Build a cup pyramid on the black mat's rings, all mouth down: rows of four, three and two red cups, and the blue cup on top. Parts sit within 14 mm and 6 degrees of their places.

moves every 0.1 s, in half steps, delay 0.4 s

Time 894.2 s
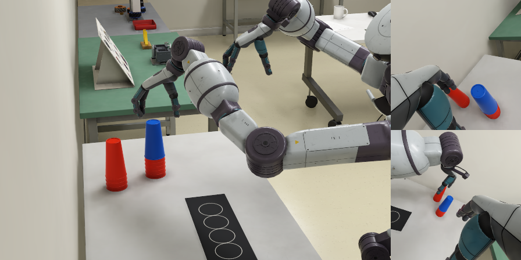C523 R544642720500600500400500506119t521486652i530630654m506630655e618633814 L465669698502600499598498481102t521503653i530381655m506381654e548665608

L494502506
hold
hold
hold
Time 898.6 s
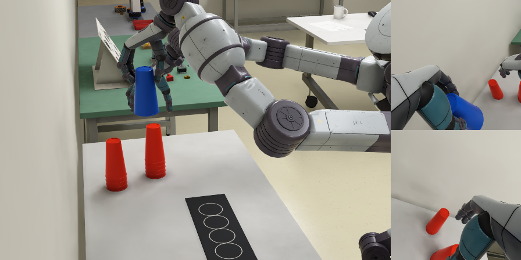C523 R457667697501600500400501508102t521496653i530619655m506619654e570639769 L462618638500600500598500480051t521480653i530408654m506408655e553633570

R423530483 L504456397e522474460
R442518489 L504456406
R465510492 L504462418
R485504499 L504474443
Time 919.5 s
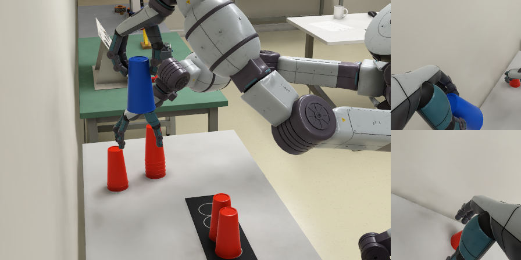C523 R451685668501600500400501498102t521497653i530619655m506619655e560646748 L464599593500600500598500480051t521480653i530409654m506409654e562623550

R439528553501506503500
R462530532501504503500
R482526513
R495514502
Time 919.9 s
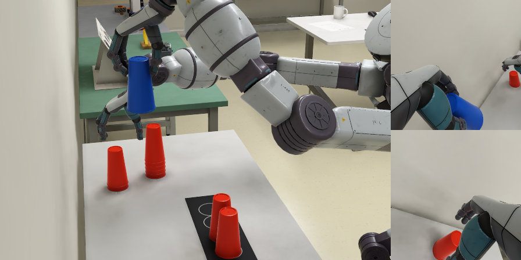C523 R433686683501600500400501506102t521497653i530619655m506619655e558645742 L464599593500600500598500480051t521480653i530409654m506409654e562623550

hold
hold
hold
R501516498t500501500i500499500m500499500
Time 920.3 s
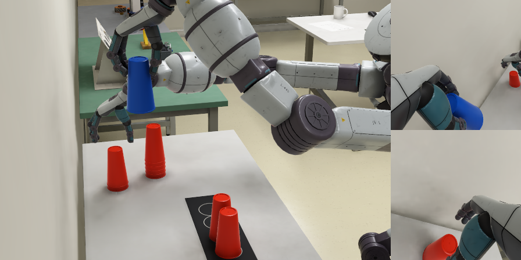C523 R426691689500600500400501509102t521497653i530619655m506619655e556647736 L464599593500600500598500480051t521480653i530409654m506409654e562623550

R501532498500502500500t500505500i500495500m500495500
R503550499t500508500i500492500m500492500
R503558499t500510500i500490500m500490500
R501558498t500511500i500489500m500489500
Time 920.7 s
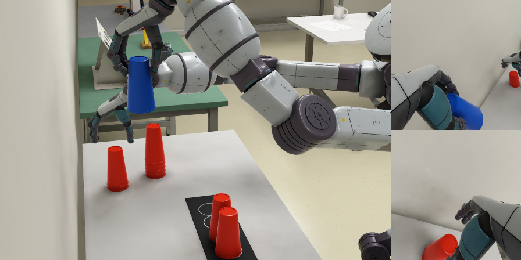C523 R426692689500600500400500509102t521497653i530619655m506619655e556648736 L464599593500600500598500480051t521480653i530409654m506409654e562623550

R501548498t500511500i500489500m500489500
R501532498t500510500i500489500m500489500
R500516500t500509500i500489500m500489500
R500506500t500509500i500489500m500489500
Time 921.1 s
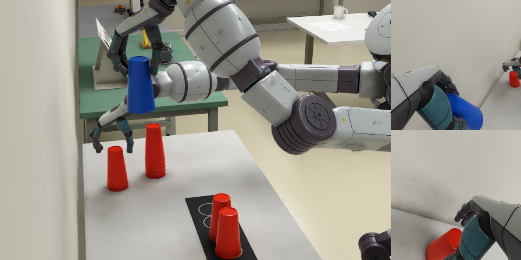C523 R427702689500600500400500509084t522506653i530609655m506610655e557652737 L464599593500600500598500480051t521480653i530409654m506409654e562623550

Rt500509500i500489500m500488500
Rt500509500i500494500m500494500
R500498500t500500499i500499499m500499499
R500490500t500503499i500498499m500499499
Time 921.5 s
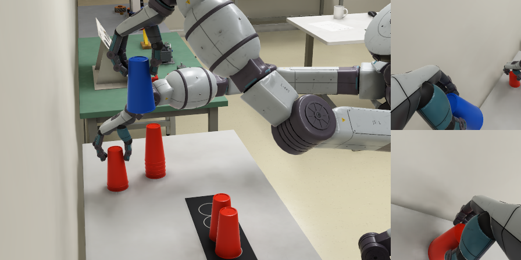C523 R427708689500600500400500509058t522518653i530596655m506596655e557656737 L464599593500600500598500480051t521480653i530409654m506409654e562623550

R500474500t500504499
R500448500t500506500i500496500m500497500
R500422500
R500402500m500496499
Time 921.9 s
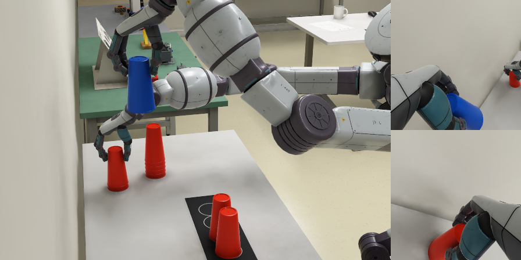C523 R427708689500600500400500509051t522519654i530590655m506592655e557656737 L464599593500600500598500480051t521480653i530409654m506409654e562623550

R503396499t500506499
R503400499m500497499
R504412497
R518438487500498500500
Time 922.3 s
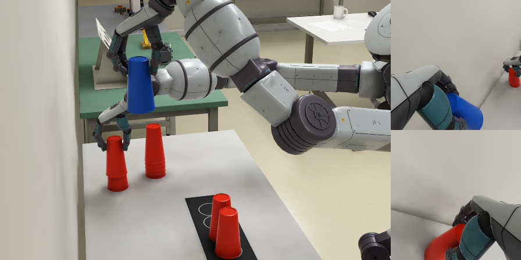C523 R427696689500600500400500509050t522520654i530590655m506591655e557651737 L464599593500600500598500480051t521480653i530409654m506409654e562623550

R540462474500496500500
R563486460501492498500e514506549
R580500446500490500500
R588516439498490499500
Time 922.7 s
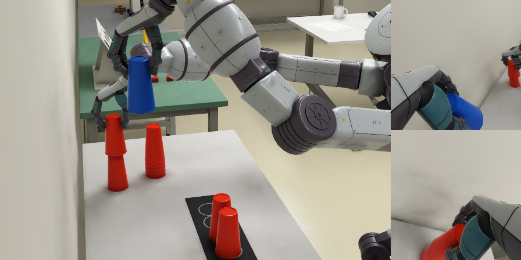C523 R428676688500600500400500509050t522520653i530589655m506591655e557640735 L464599593500600500598500480051t521480653i530409654m506409654e562623550

R589522437499488497500
R589528437499486497500
R589530437499486497500
R588532439499486497500
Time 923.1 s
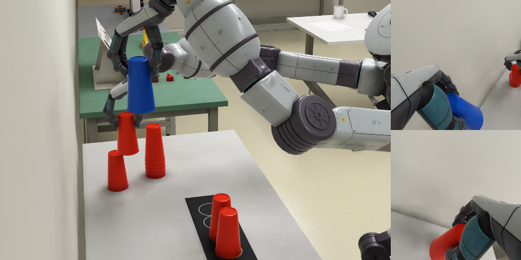C523 R442673679499600500400499504050t522520653i530589655m506591655e559640745 L464599593500600500598500480051t521480653i530409654m506409654e562623551

R588530439499484497500
R589530437499484497500
R589530437499484497500
R589530437499484497500
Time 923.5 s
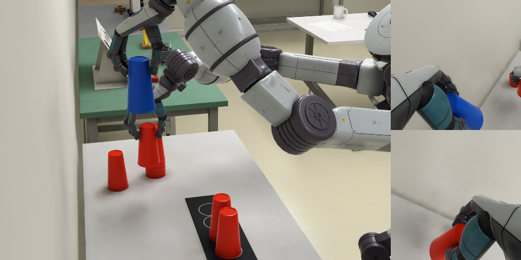C523 R461679666499600500400499494050t522520653i530589655m506591655e562643753 L464599593500600500598500480051t521480653i530409654m506409654e562623550

R588530439499486497500
R588534436499486497500
R587536438499486497500
R586540440501488498500
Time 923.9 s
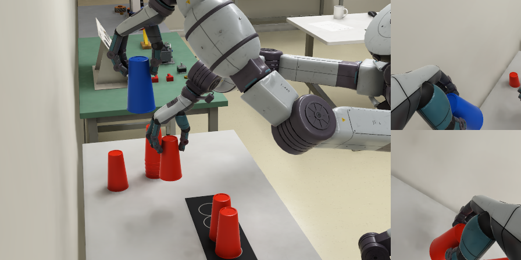C523 R480685653499600500402499483050t522520653i530589655m506591655e564647757 L464599593500600500598500480051t521480653i530409654m506409654e562623551

R582542442501488498500
R572548448499490497500
R556550460499492497500
R536544476
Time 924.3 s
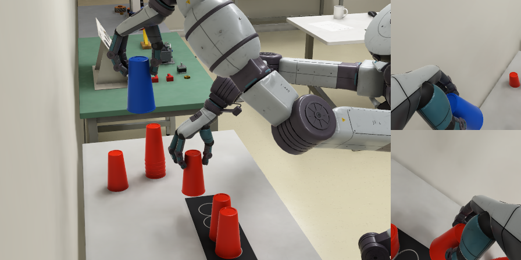C523 R498692640499600500404499473050t522520653i530589655m506591655e563651757 L464599593500600500598500480051t521480653i530409654m506409654e562623551

R515530490500498500500
R506516497
hold
hold
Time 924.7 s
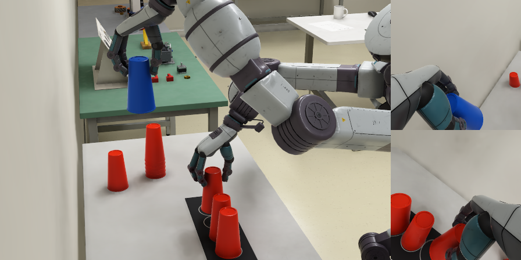C523 R512702631500600500406500467050t522520653i530589655m506591655e562656753 L464599593500600500598500480051t521480653i530409654m506409654e562623551

hold
R498506499
R497516496
R498522492
R498522492
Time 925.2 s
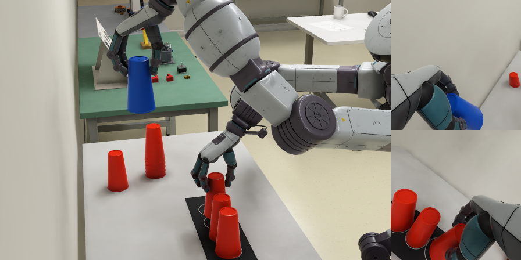C523 R514705630500600500406500466050t522520653i530589655m506591655e562658753 L464599593500600500598500480051t521480653i530409654m506409654e562623551

R499522493
R502518496
R501514498
R500510500
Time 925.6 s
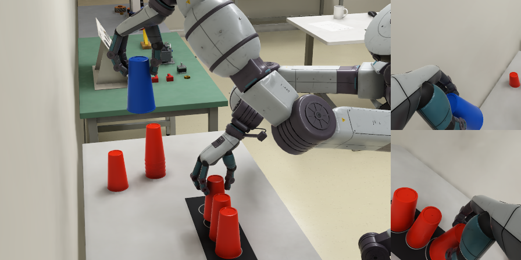C523 R513708629500600500406500466050t522520653i530589655m506591655e562659752 L464599593500600500598500480051t521480653i530409654m506409654e562623550

hold
hold
Rt500503500i500498500m500499500
R499502502t500499500i500499500m500499500
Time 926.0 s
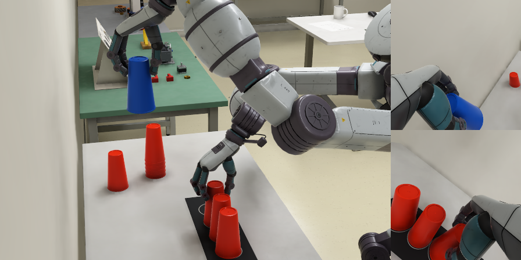C523 R513711628500600500406500466050t522520653i530589655m506591655e562662751 L464599593500600500598500480051t521480653i530409654m506409654e562623551

Ri500501500m500501500
R500502500t500499500i500501500
Rt500499500i500502500m500502500
R500500500t500499500
R500496500t500495500i500505500m500505500
R500492500t500492500i500511500m500510500
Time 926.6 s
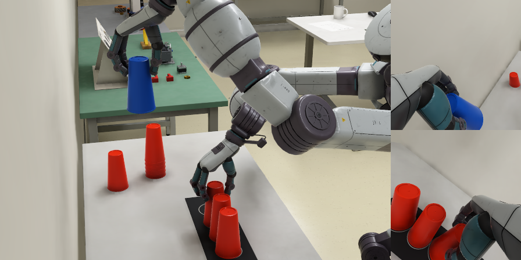C523 R513712628500600500406500466052t522518653i530590655m505592655e562662751 L464599593500600500598500480051t521480653i530409654m506409654e562623550

R500484500t500490500i500513500m500512500
R500474500t500490500i499513500m500512500
R500452500t500490500i499512499m500511499
R499436502t500489500i500511499m500511499
R488434509t500489500i500511500m500511500
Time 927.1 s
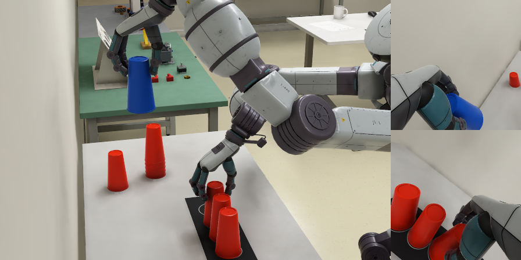C523 R513711628500600500406500466062t522514653i530596655m505597655e562661751 L464599593500600500598500480051t521480653i530409654m506409654e562623551

R473446520501502498500t500493500
R448462537501506498500t500498500
R426476551500510500500t500502500
R416488561498512499500
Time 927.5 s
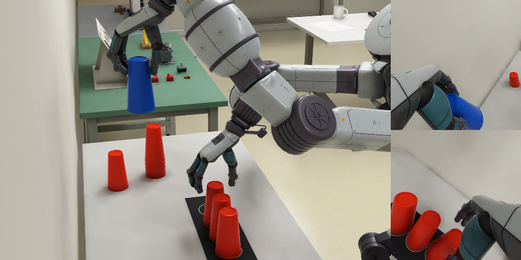C523 R513702628499600500406499466090t521501653i530612654m505612654e561656751 L464599593500600500598500480051t521480653i530409654m506409654e562623551

R412494564500512500500
R412498564499512502500
R413502562499514502500
R413504562499516502500
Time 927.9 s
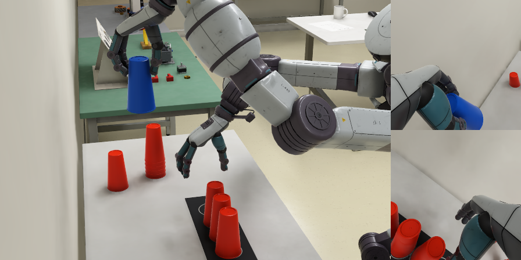C523 R503693635500600500405500470103t521495653i530619655m505619655e562652753 L464599593500600500598500480051t521480653i530409654m506409654e562623550

R413506562501516503500
R413506562502516501500
R413506562502514501500
R413504562501514503500
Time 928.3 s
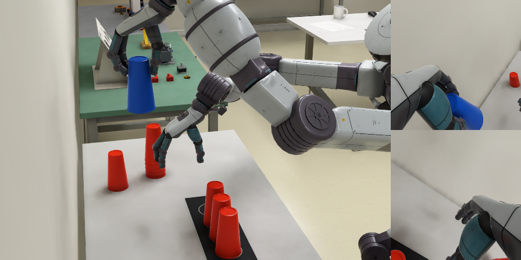C523 R484693648501600500402501479102t522497653i530619655m505619655e563652756 L464599593500600500598500480051t521480653i530409654m506409654e562623550

R413504562501516503500
R413504562501516503500
R414506560501514503500
R413506559501512503500
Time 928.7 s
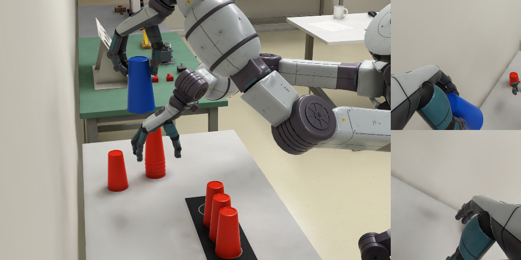C523 R466694662501600500401501490102t522497653i530619655m505619655e563651755 L464599593500600500598500480051t521480653i530409654m506409654e562623550

R414504560501512503500
R422504555501510503500
R434504546501506503500
R453502531501504503500
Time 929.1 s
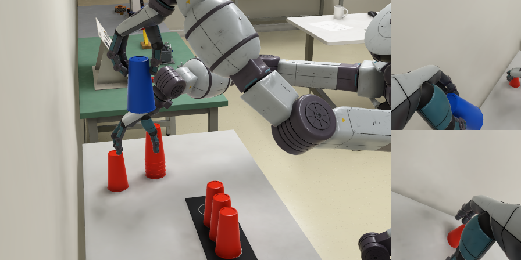C523 R447695675501600500400501501102t522497653i530619655m505619655e560651749 L464599593500600500598500480051t521480653i530409654m506409654e562623550

R472500519
R486500508
hold
hold
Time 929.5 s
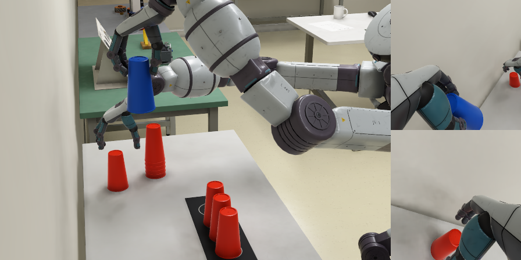C523 R431696686502600499400502508102t522497653i530619655m505619655e557650739 L464599593500600500598500480051t521480653i530409654m506409654e562623550

hold
R500514500t500504500i500498500m501497500
R500530500501502503500t500507500i500494500m501494500
R501550498t500510500i500491500m500491500
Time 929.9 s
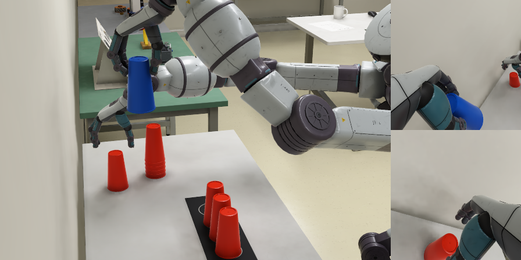C523 R427696689501600500400501508102t522497653i530619655m505619655e556650736 L464599593500600500598500480051t521480653i530409654m506409654e562623551

R501560498t500511500i500490500m500489500
R500560500t500511500i500489500m500489500
R500548500t500511500i500489500m500489500
R501530498t500510500i500489500m500489500
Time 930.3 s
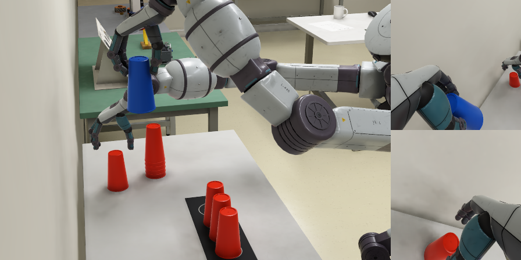C523 R427699689500600500400500509096t522500653i530617655m506617655e557652737 L464599593500600500598500480051t521480653i530409654m506409654e562623550

R501516498t500510500i500489500m500489500
R500506500t500509500i500489500m500488500
Rt500509500i500493500m500494500
Rt500496500i500494500m500500499
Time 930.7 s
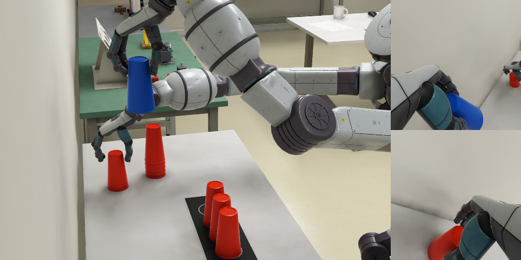C523 R427710689499600500400499509070t522513653i530603655m506603655e557657737 L464599593500600500598500480051t521480653i530409654m506409654e562623551

R500500500t500501499i500498499m500498499
R500490500t500504499i500497499m500497499
R500476500t500507499
R505458498500498500500
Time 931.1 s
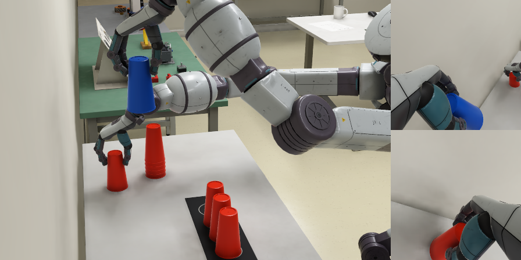C523 R427712689499600500400499509051t522521654i530592655m506593655e557658737 L464599593500600500598500480051t521480653i530409654m506409654e562623551

R516448493i500497500m500497500
R541454479500494500500
R567466469500492500500
R586482460501488498500
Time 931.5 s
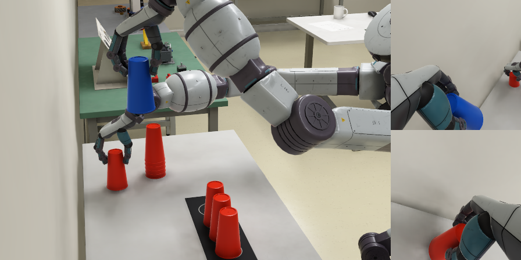C523 R427710689499600500400499509051t522520653i530591654m506592655e557657737 L464599593500600500598500480051t521480653i530409654m506409654e562623551

R593492455499486497500
R597502453499484497500
R597506453499484497500
R597508453499484497500
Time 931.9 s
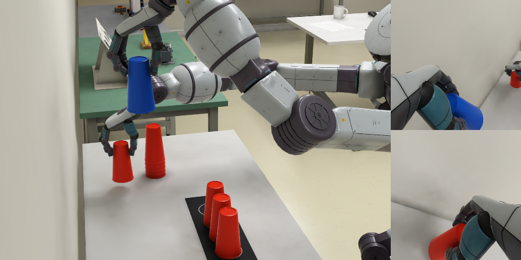C523 R435701685499600500400499506051t522520653i530590655m506592655e559653746 L464599593500600500598500480051t521480653i530409654m506409654e562623550

R597508453499482497500
R598510454499480497500
R599510452499482497500
R597510453500484496500
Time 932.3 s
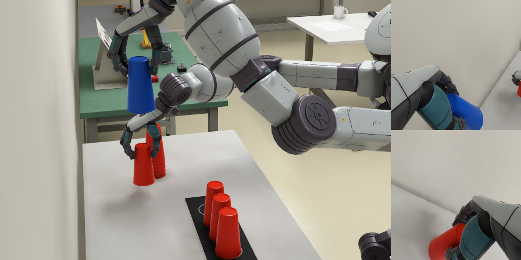C523 R455700675498600501400498495050t522520653i530590655m506592655e564654758 L464599593500600500598500480051t521480653i530409654m506409654e562623551

R598510451500482496500
R597512453499484497500
R596512455499486497500
R588508457499488497500
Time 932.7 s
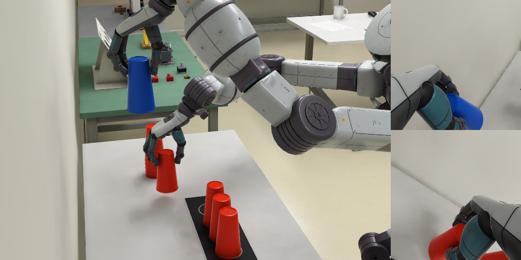C523 R476702666498600500402498482050t522520653i530590655m506592655e568656766 L464599593500600500598500480051t521480653i530409654m506409654e562623551

R576506462501490498500
R554506473
R532504483
R514502492499498497500
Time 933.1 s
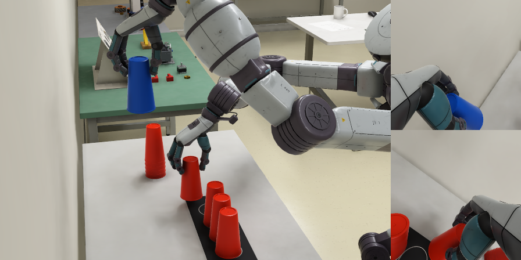C523 R497704656499600500404499471050t522520653i530590655m506592655e570657769 L464599593500600500598500480051t521480653i530409654m506409654e562623551

hold
hold
hold
R499506497
